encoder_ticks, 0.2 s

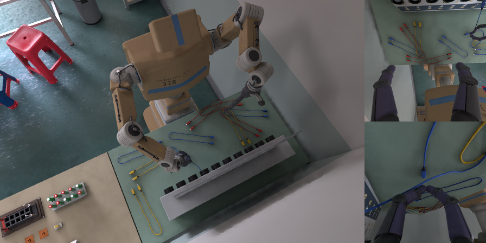R joints 99 18 -128 70 -36 42 -45, 448 -128 860, -19 46 -87, -93 -36 1, 0, tips 0 -6 146, 0 9 147. L joints 159 2 -146 83 -54 73 -111, 394 193 1197, 0 0 -100, 0 -100 0, 126, tips 0 75 146, 0 -74 147. Torso joints 487. Base. Camera 663 -278 2144, -31 16 -94, 45 89 1
3171,2252,591,2842,1634,2526,1533,0,0,-6,146,0,9,147,3862,2072,386,2991,1437,2877,784,126,0,75,146,0,-74,147,487,0,0,2048

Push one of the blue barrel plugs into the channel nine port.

3168,2254,592,2845,1636,2517,1533,0,0,-1,146,0,3,147,3862,2072,386,2991,1437,2877,784,126,0,75,146,0,-74,147,487,0,0,2048
